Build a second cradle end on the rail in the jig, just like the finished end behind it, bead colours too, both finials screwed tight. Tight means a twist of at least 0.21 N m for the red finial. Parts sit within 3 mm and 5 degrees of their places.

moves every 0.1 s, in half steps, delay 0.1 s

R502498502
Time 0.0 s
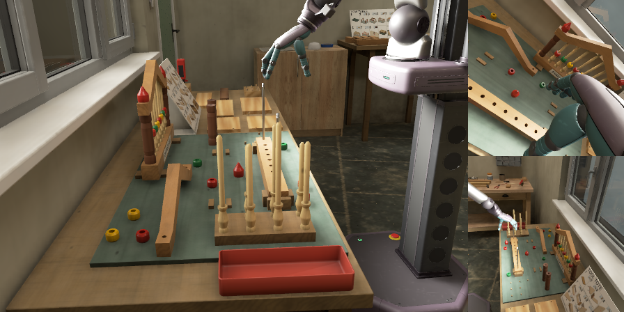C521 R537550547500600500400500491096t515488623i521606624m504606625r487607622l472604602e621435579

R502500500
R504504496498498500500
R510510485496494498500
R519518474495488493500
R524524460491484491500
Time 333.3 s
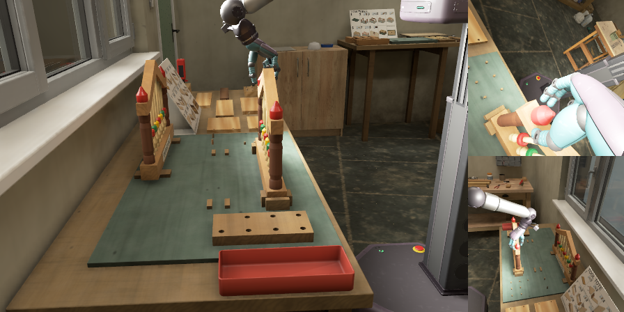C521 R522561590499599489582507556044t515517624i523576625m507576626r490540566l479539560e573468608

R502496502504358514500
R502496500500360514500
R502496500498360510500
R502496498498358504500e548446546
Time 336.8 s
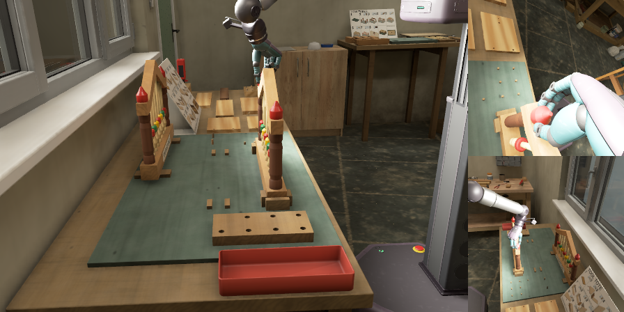C521 R522560590492599493572511568023t515526624i524563625m507564625r490542556l478542551e574462610

R502500498498642500500
R502500498498642500500
R502502498498642500500
R502502498500640500500e546526562
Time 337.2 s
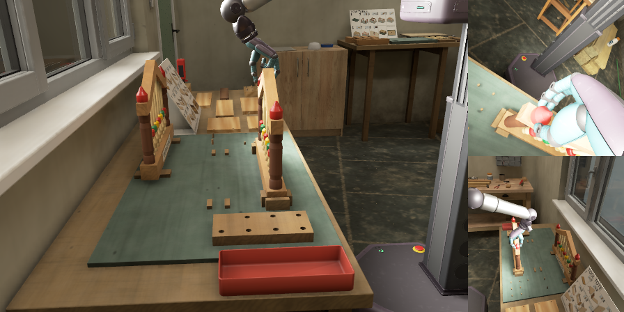C521 R522560590490599500599510501023t515526624i524563625m507564626r490543556l478542551e576469612

R502502500500642500500
R500502500500642502500
R500500500498642502500
R500500500498642502500
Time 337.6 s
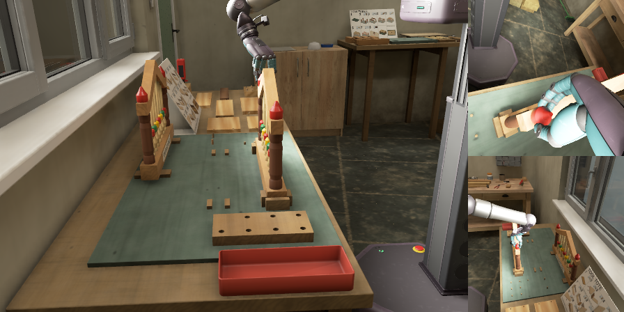C521 R522560590494599508567510427023t514526624i524563625m507564625r489543556l478542551e585471624

R500500502498640502500
R500500502500628500500t504521494m499489495
R500500502500610502500t503516496i499495499m499491497
R502500502500572502500t501505499i500498500m500497499
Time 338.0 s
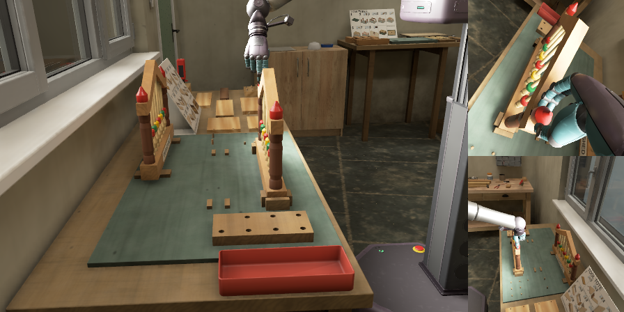C521 R522560589502599510490510401023t514526624i524563625m507564626r489543556l478542551e597465634

Rt499499500i500501500m500501500
Rt500497500i500503500m501503500
Rt500495500i500505500m500504500
Rt501490500i500512500m500512499r500500503l501498502
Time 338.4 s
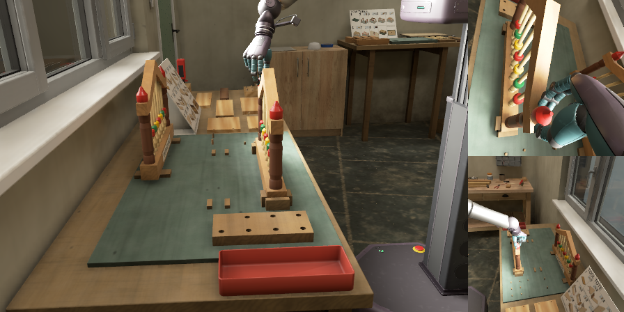C521 R522560589505599508452510413027t514525624i524565625m507567626r489543556l478542551e600460636

Rt501493500i500510500m499512499r500499504l501497503
Rt501496500i500506500m500507500r501498507l500499504
Rm499500500r500500504l500499503
Rm500498500r500500504
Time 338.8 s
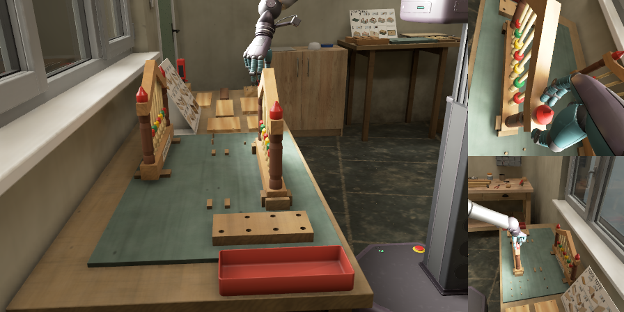C521 R522561590505599509452510413045t515517624i524576625m506578625r490542559l479539553e601460636

R502498498500496500500t500501500r500500502l500500502
R502500498500468500500r500500502l501500502
R502500496500434500500r500500502
R502500496500398500500l501500502
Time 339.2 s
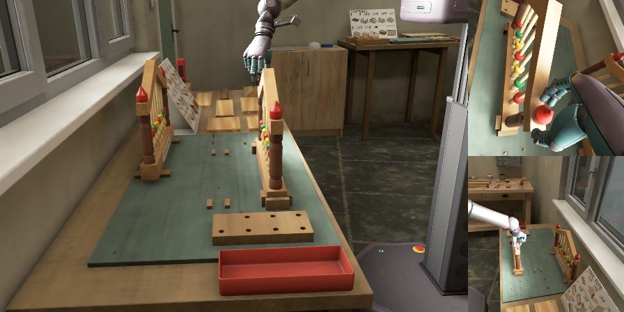C521 R522561590505599509453510412045t515517624i524576625m506577625r490541564l478539557e600461636

R504498498500376500500r500499501
R506498498500364500500r500499501l500500502
R506498498500360500500
R506498498500358500500
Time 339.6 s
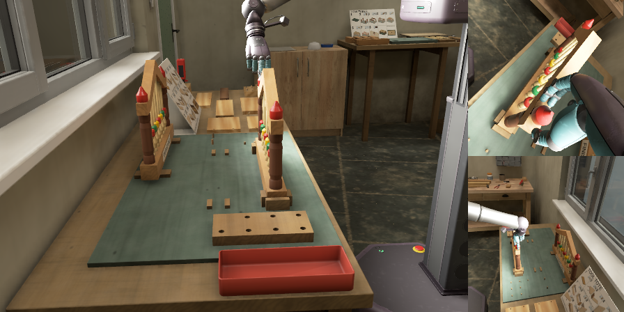C521 R522561590497599510521510403044t515517624i524576625m506577625r490541566l479539559e592470631

R504498500502358500500
R504498502502358498500
R502500502502358498500
R502498502502358498500
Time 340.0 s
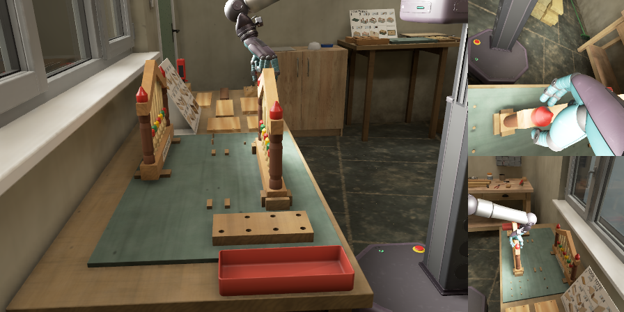C521 R522561590490599504587511452044t515517624i524576625m506577625r490540566l479539560e580472618

R500498502502358500500
R500496502502358500500
R500498502502360500500
R500498502502360502500
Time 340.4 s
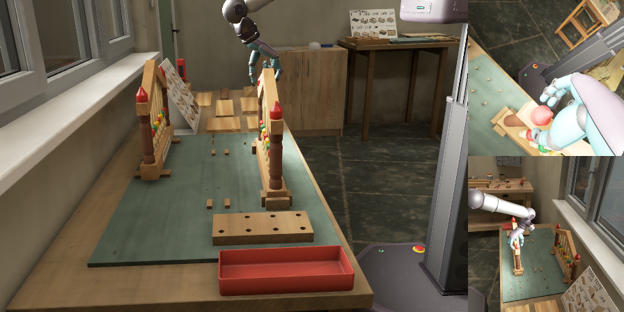C521 R522561590490599496594511533044t515517624i524576625m506577625r490540566l479539560e575467611

R500498504502360502500
R500498504502358500500
R500498502502358500500
R500498498500360500500
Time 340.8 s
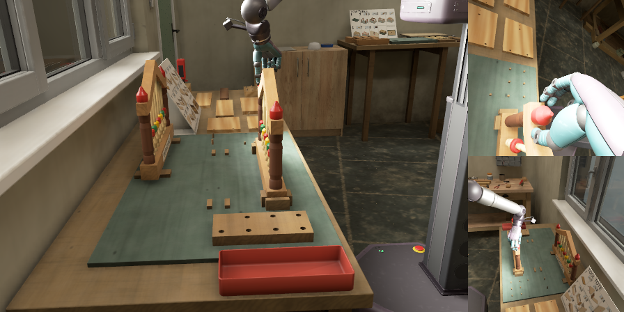C521 R522561590496599490537511592044t515517624i524576625m506577625r490540566l479539560e576458612

R500498498500360500500e545452542
R500498498500360500500
R502498498500362502500
R502498498500374502500e554468546
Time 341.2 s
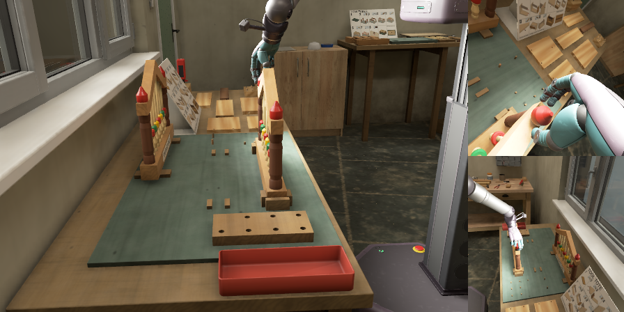C521 R522561590505599491455511589044t515517624i524576625m506577625r490540566l479539560e583449618

R502498498498394502500t500505500i500495500m500495500
R502498500498430502500
Rt500505500i500495500m500495500
Rt500504500i500495500m500495500
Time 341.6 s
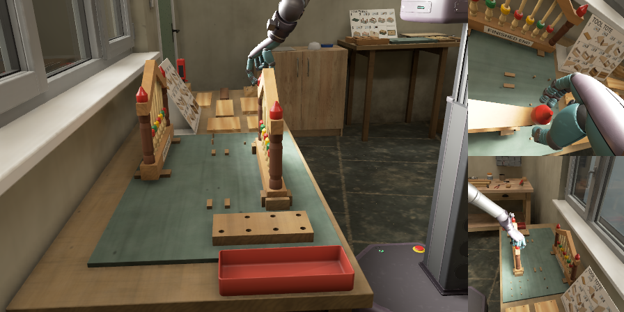C521 R522561590510599496410511542037t515521624i524573625m506573625r490540566l479539560e591444624

Rt500504500i500495500m500495500
Rt500504500i500495500m500495500
Rt500505500i500495500m500495500
R502498498500500500500t500500499i500495500m500495500
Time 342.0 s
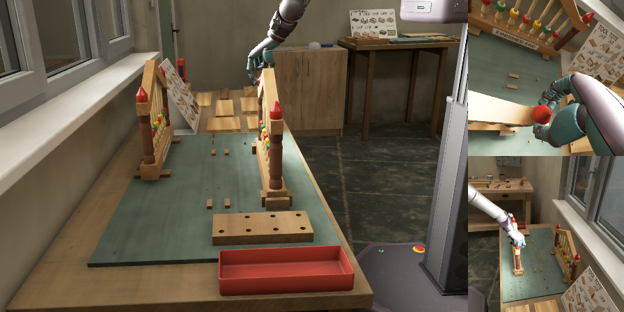C521 R522561590509599496408510538028t515525625i524567625m506567625r490540566l479539560e592444624

Rt500501500i499499500m500499500
Rt501509498i499496499m500497499r500500499l500500499
Rt502518496i499493498m500494497r500500497l501500497
Rt502522494i499490497m499491496
Rr500500497l501501497
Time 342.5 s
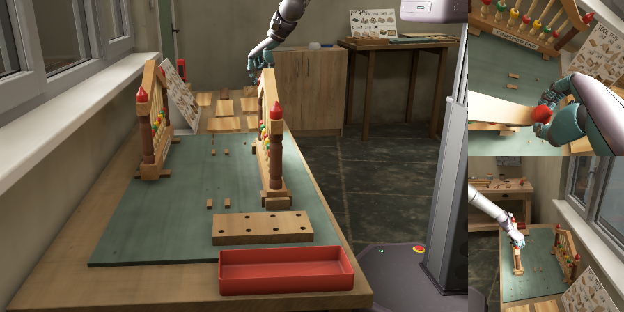C521 R522561590509599496408510538024t515526624i524566626m506565625r490540565l479539559e592443624

Rt502521494i498489497m499490497r500500497l501500497
R502498500500506500500
R502498502500534500500r500500497l500500498e488512494
R502500502500568500500
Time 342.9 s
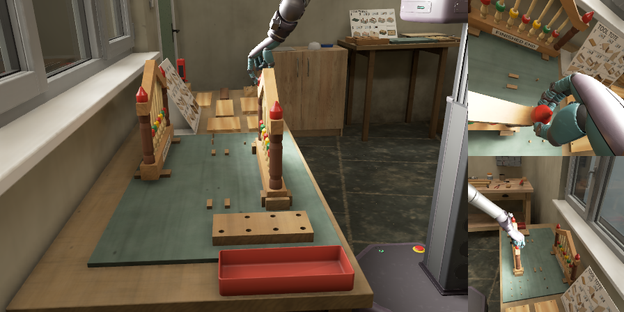C521 R522561590509599495408510538023t515527624i524565626m506565625r490540561l479539555e592444624

R502500502500602500500m500490496r500501497l500500498
R502498502500624498500e445534456
R502498500500636498500m500491496r500501498l500501498
R504500500500640498500e446552454
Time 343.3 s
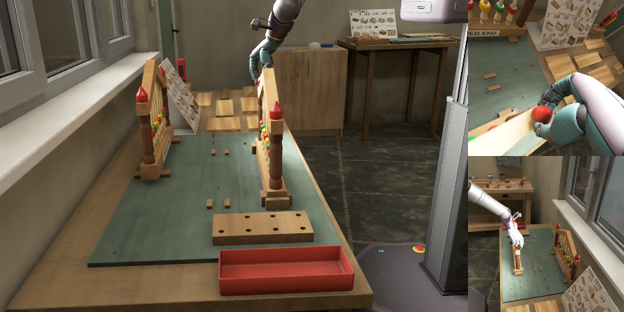C521 R522561590505599490447511584023t515527625i524564626m506564625r490541558l479539553e586447620

R506500500502642498500
R506500500502642498500r499501499l500501499
R504500500500642498500
R504500498500640498500
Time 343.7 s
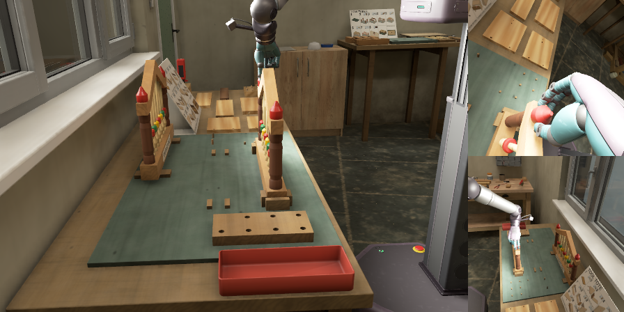C521 R522561590498599490518511598023t514527625i524564625m506564625r490541557l478541551e577456613

R504500498500642500500r500501499l500501500e486562490
R504500498500642500500
R504500498498642500500
R502500498498640500500
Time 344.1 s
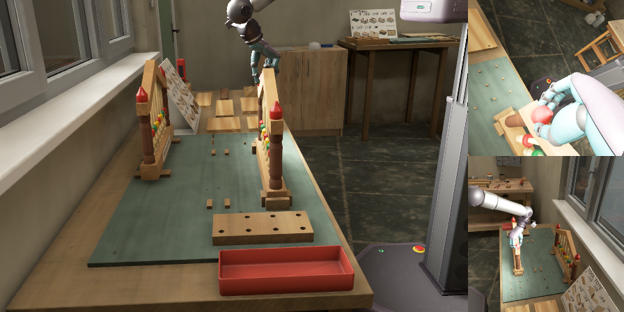C521 R522561590490599496590510542023t514527625i524564626m506565625r490542556l478542551e574465610

R502500498498640500500
R502500498500640500500
R502500498498640500500
R502500498500640500500
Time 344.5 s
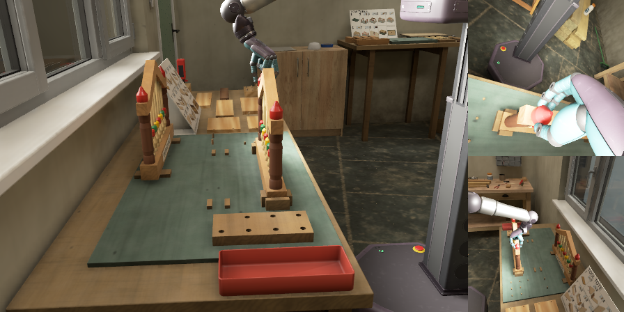C521 R522561590491599505591510460023t514527625i524564625m506565625r490543556l478542551e577472615

R500498498498642500500
R500498498500642500500
R500498498500642502500
R500498500500638502500
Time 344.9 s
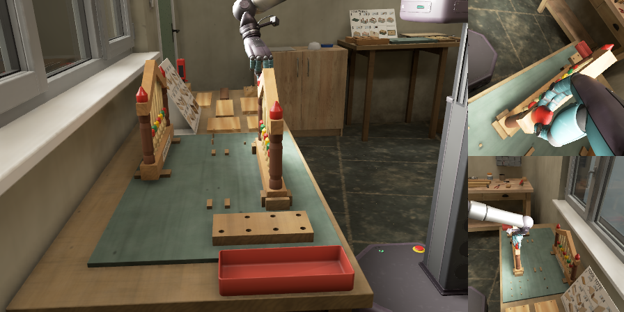C521 R522561590498599510530510405022t514527625i524564625m506565625r490543556l478542551e588472627

R500498500500626502500
R500498500500608502500t503516496i499493498m500493498
R502498500500570502500t501505499i500497499m500497499
Rt500499500i500501500m500501500
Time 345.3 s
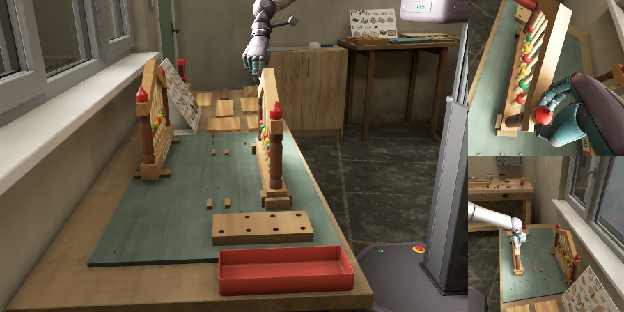C521 R522561590505599509460510409023t514527625i524564626m506565625r490543556l478542551e599464636

R504498500500510502500t500497500i500503500m500503500
Rt500495500i499505500m500505500
R502500498t501489500i500512500m500512500r500500503l501498503
R502500498t501493500i499510500m500509500r500499504l500499503
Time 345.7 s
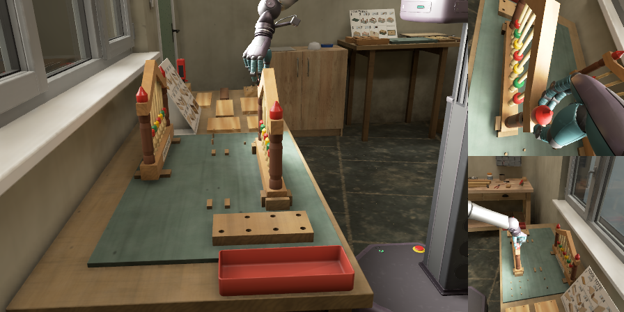C521 R522561590505600508451510413029t514524625i524567626m506568625r490543556l478542551e601461636

Ri500506500m500505500r500498507l501498505
Rr500499504l500499503
Rr500501503
R502498498500494500500r500500502l500500502
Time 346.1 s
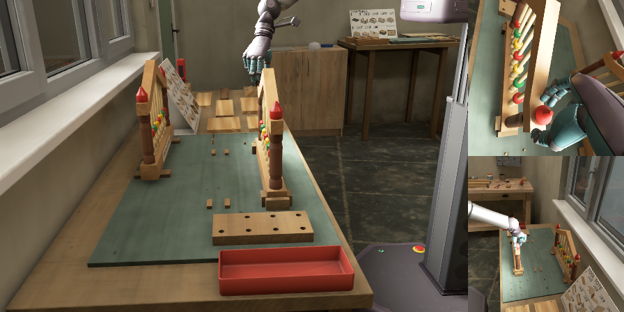C521 R522561590505600508452510413045t515517625i524577626m506577625r490541563l478540556e601461636

R502498498500468500500r500500502
R502498498500434500500t500501500
R504500498502398500500r500500502l501500502
R504500500500376502500r500499501
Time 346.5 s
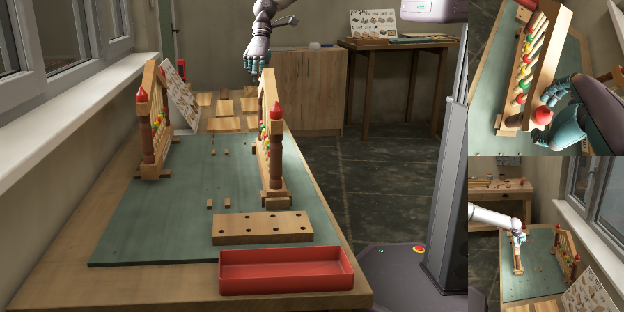C521 R522561590503600509473510404045t515517625i524577626m506577625r490541565l478540558e600464636

R504498500500364500500r500499501
R504498500500360500500
R504496498500358500500
R506498498502358500500
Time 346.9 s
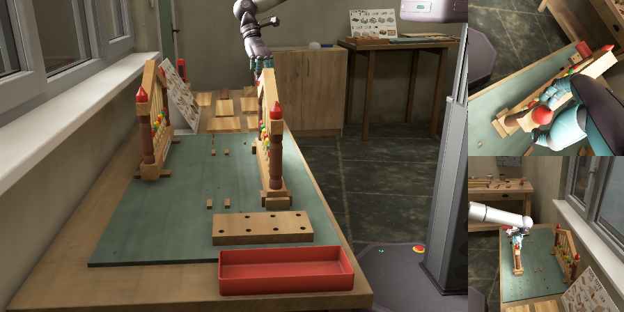C521 R522561590494599508550510414045t515517625i524577626m506577625r490540566l479540559e589472628

R504498500502358498500
R502498502502358498500
R502498502502358500500
R502498502502358500500
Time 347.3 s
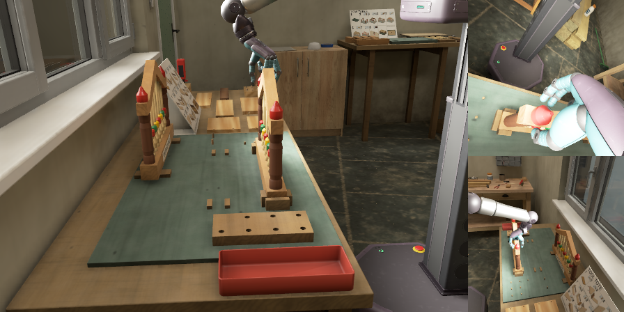C521 R522561590490599501598510481045t515517625i524577626m506577625r490540566l479540559e578472615

R502498502502358500500
R500498502502360500500
R500498502502360500500
R502498502502360502500
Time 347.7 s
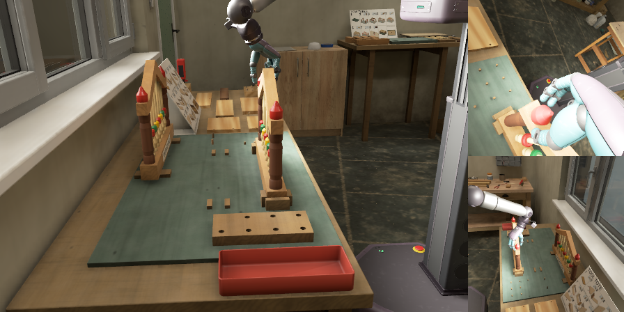C521 R522561590492599493579511561045t515517625i524577626m506577625r490540566l479540559e574466610

R502498502502358502500
R500498500500360500500
R498498500500360500500e537452535
R498498498500360500500
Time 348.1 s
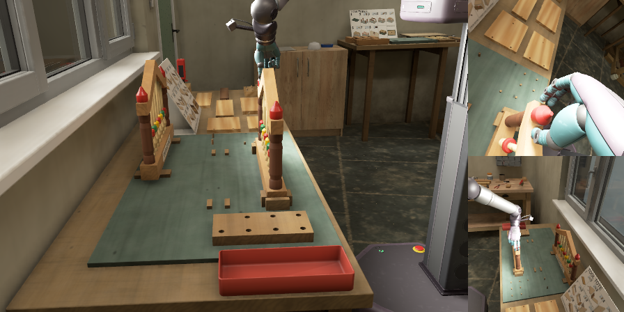C521 R522561590499599489506511599045t515517625i524577626m506577625r490540566l479540559e578456613

R500498498500360502500
R502496498500362502500e556460548
R502498498500374502500
R502498498500392502500t500506500i500494500m500495500
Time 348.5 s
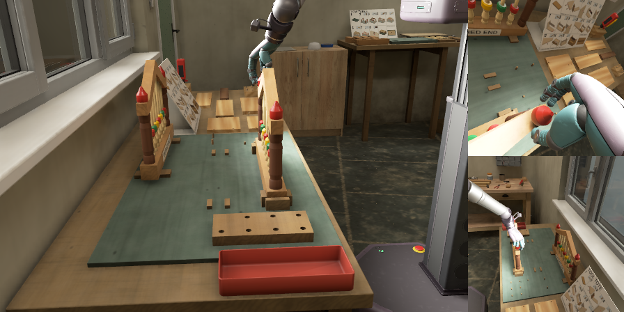C521 R522561590508599492430511571045t515517625i524577626m506577625r490540566l479540559e586448620

R500498498500430502500e529486523
R500498500i500494500m500495500
Rt500505500i500494500m500495500
Rt500505500i500494500m500495500
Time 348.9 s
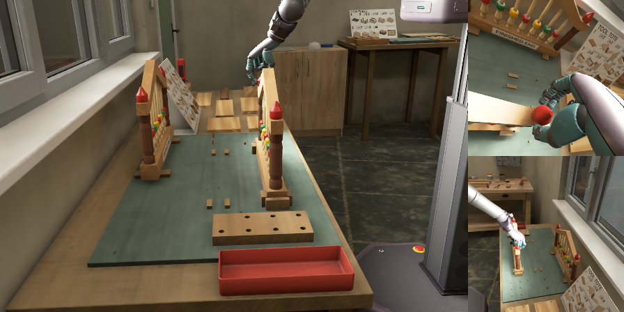C521 R522561590510599496408510538033t515523625i524570626m506571625r490540566l479540559e591445625

Rt500505500i500494500m500495500
Rt500500499i500494500m500495500
R502498500500500500500i500498500m500495500
Rm500494499
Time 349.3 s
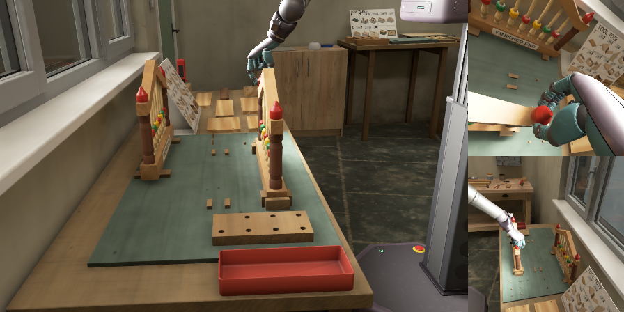C521 R521561590509599496408510538026t515524625i524564626m506566626r490540566l479540559e592445625

Rt500510498i499495498m500498498
Rt501518496i498491497m500495497r500500497l500500497
Rt501518496
Rm500494498r500500497
Ri499491498r500500497l501501498
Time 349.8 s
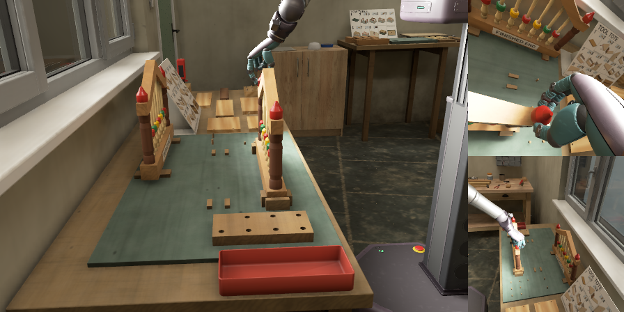C521 R522561590509599496408510538023t515526624i524564626m506565625r490540564l479540557e592445625

R502498500500506500500i499490497m500493497l501501498
R502498500500532500500t501516496r500500497l501501498
R502498500500566500500t501517496r500500497l500500498
R504498502500602500500l500500498e459528471
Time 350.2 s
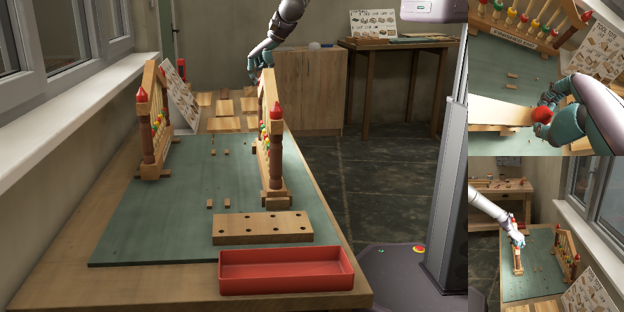C521 R522561590509599495410510543023t515526624i524563626m506565625r490540561l479541555e591445624

R504498502500624500500t502518495r500501497l500500498
R506498502500636500500t503519495i498490497m499492497l500501498
R504498502500640498500t503521494i498489497m499491497
R506498502500642498500r500501499l500501499e453554458
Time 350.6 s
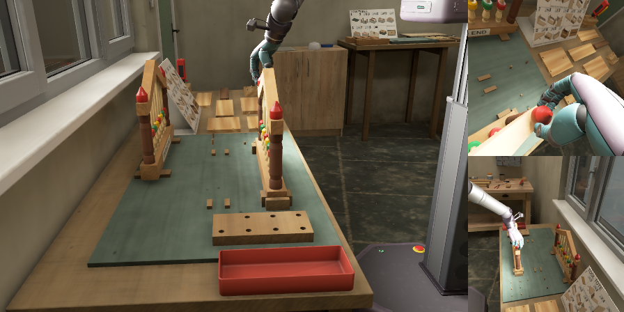C521 R521561590504599490456511589023t514526624i525563625m506565625r490541557l479541552e584450619

R506498500500642498500t504521494
R506498498500642498500r499501499
R506498498500640498500
R504498496500640498500
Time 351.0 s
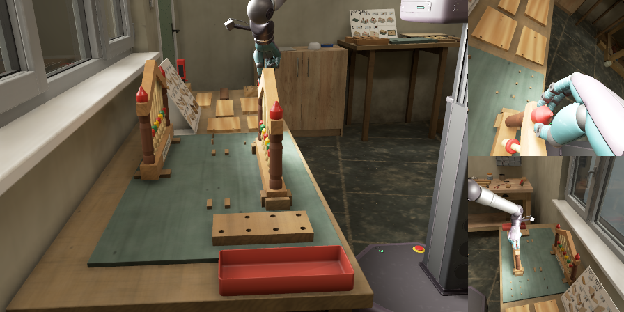C521 R522561590495599490539511592022t514526624i525563626m506564625r490542556l478542551e576459612

R504498496500640500500
R502498496500640500500
R502498496498640500500
R502500496498640500500
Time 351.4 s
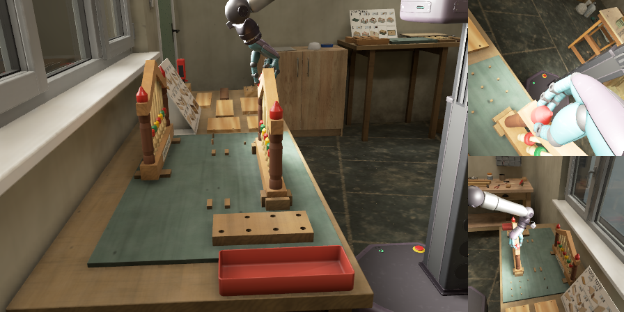C521 R522561590490599497594510532022t515527624i525563626m506565625r490542556l478542551e574467610

R500500496498640500500
R500500496500640500500e546524560
R500498496500640500500
R500498496500640500500
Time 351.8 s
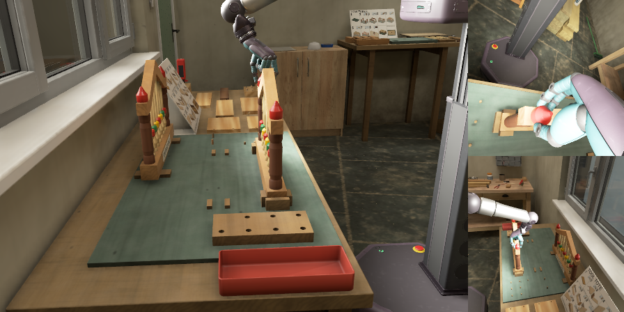C521 R522561590491599505586510451022t515527624i525563626m506564625r490542556l478542551e579472617

R500498498500642502500
R500500498500642502500
R500500500500640502500
R500498500498626502500
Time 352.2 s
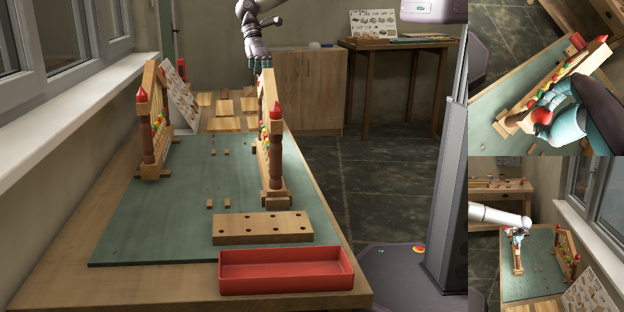C521 R522561589498599511520511403022t515527624i525563626m506564625r490542556l478542551e592471630

R500498500498608502500t502516496i498491497m500494498r500501500
R502498500498570502500t501505499i499497499m500498499
Rt500499500i500501500m500501500r500499500
R502498500500510500500t500497500i500503500m500503500r500499500
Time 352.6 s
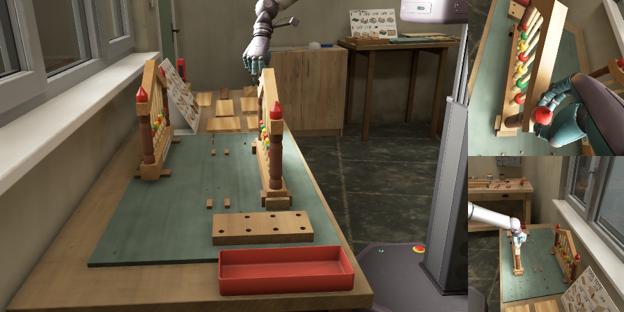C521 R522561589505600509455510411023t515526625i525563626m506565625r490542556l478542551e601463636

Rt500495500i500505500m500505500
Rt500489499i500515499m500512499r500500503l501498502
Rt500493500i499512500m500509500r500499503l500499503
Rt500497500i499507500r500499507l501498506
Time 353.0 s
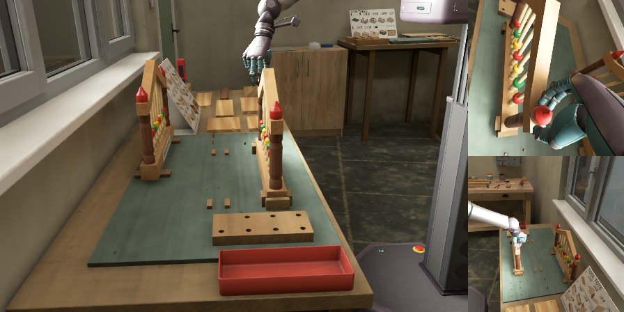C521 R522561590505600508451510413036t515520624i525570626m506571625r490541557l478541552e601462637

Ri499500500l500500504
Rl500500502
R502498498500494500500r500500502l500500502
R502500498500468500500r500500502
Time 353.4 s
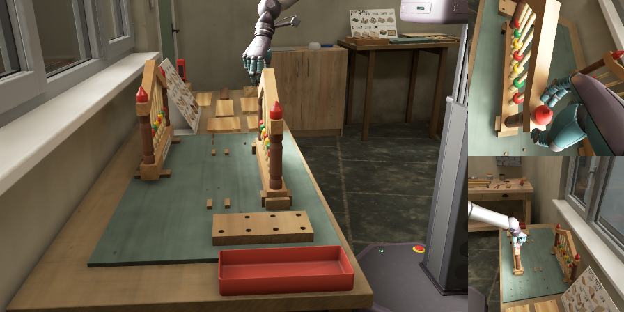C521 R522561590505600508452510413045t515517624i524577626m506577625r490540563l478540557e601462637

R504500498500434500500r500500502
R504502496500398500500l500500501
R504500498500376502500
R504500498500364500500
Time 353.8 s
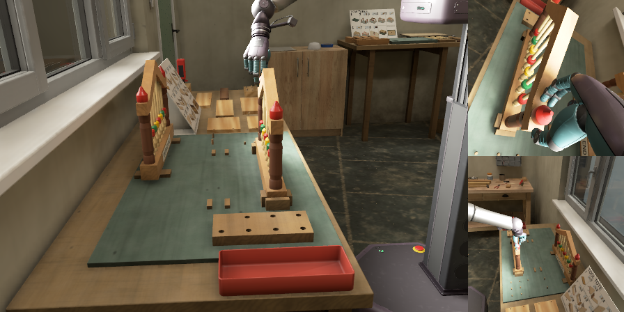C521 R522561590503599510473510404045t515517624i524577626m506577625r490540565l478540558e598468635

R504498498500358500500l501499501
R506498500502358500500
R506496500502358500500
R506496500502358500500
